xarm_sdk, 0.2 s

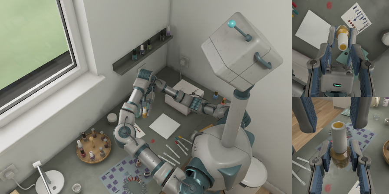R 488 -78 240, -43 87 -25, 90 44 0, 29. L 486 -85 308, -1 1 -100, 86 52 0, 36. Base. Camera -66 640 1402, 40 -53 -75, -80 -60 0
right.set_servo_cartesian([487.9, -78.1, 240.0, 179.9, -75.2, 116.3])
right.set_gripper_position(260)
left.set_servo_cartesian([486.4, -84.9, 308.2, 179.9, -0.7, 121.0])
left.set_gripper_position(315)
base.move(0.0, 0.0, 0.0)

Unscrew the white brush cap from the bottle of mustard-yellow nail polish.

right.set_servo_cartesian([488.0, -78.3, 240.1, 179.9, -75.2, 116.3])
right.set_gripper_position(0)
left.set_servo_cartesian([486.2, -85.4, 291.2, 179.9, -0.7, 121.0])
